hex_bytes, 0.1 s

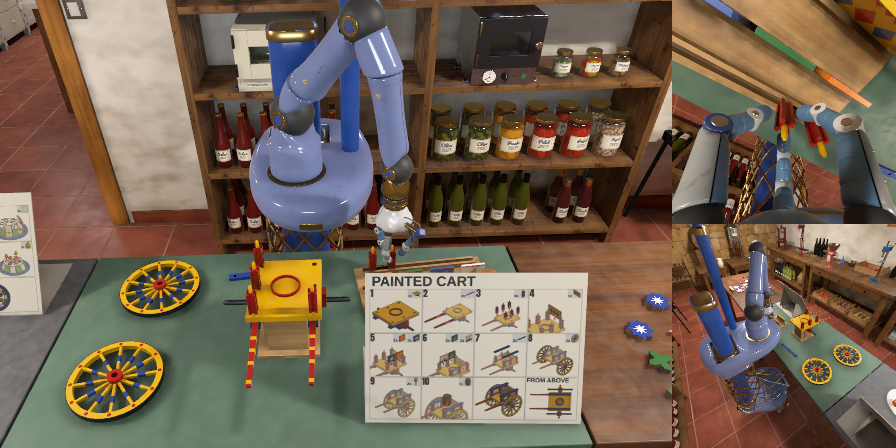R 126 864 1031, 0 100 0, -99 0 -13, 33, tips 0 -25 147, 22 13 146, -22 12 147. Base. Camera 937, -1 60 80, 100 2 0

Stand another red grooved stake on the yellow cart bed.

800800800800800800C5A8008188087E47EE8008177F4806800800800
